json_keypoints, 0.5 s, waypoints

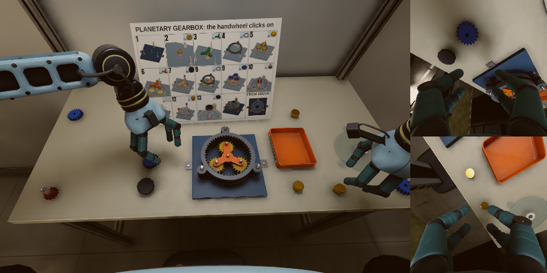R 292 -342 133, 0 1 -100, 87 -49 0, 30, tips 18 -23 131, 19 23 132, -19 22 131, -19 -22 131. L 387 98 105, -26 -27 -93, 73 -69 0, 52, tips 18 35 131, 19 -33 131, -19 -33 131, -19 33 131. Base. Head -1 56. Camera 124 -3 538, 56 -1 -83, -2 -100 0
{"right": {"points": [291.9, -343.6, 253.1, 270.3, -330.2, 133.2, 313.9, -354.6, 133.0], "thumb": [18.5, -23.0, 131.2], "index": [18.6, 23.2, 131.5], "middle": [-18.6, 22.2, 130.9], "ring": [-18.6, -22.3, 130.9]}, "left": {"points": [417.9, 130.9, 216.2, 413.0, 73.5, 105.0, 360.8, 122.8, 105.0], "thumb": [18.3, 34.6, 130.7], "index": [18.6, -33.4, 130.8], "middle": [-18.6, -33.2, 130.8], "ring": [-18.6, 33.2, 130.8]}, "base": [0.0, 0.0, 0.000], "head": [-0.022, 0.970]}

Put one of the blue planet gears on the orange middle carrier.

{"right": {"points": [291.5, -342.8, 253.5, 270.0, -329.5, 133.6, 313.4, -353.7, 133.4], "index": [18.6, 22.8, 131.5], "middle": [-18.6, 22.5, 131.0], "ring": [-18.6, -22.6, 131.0]}, "left": {"points": [405.6, 182.4, 211.6, 438.5, 133.5, 100.4, 362.9, 141.9, 100.3], "thumb": [18.3, 36.0, 130.7], "index": [18.6, -36.4, 130.6], "middle": [-18.6, -36.1, 130.7], "ring": [-18.6, 36.1, 130.6]}, "base": [0.1, 0.1, 0.000]}
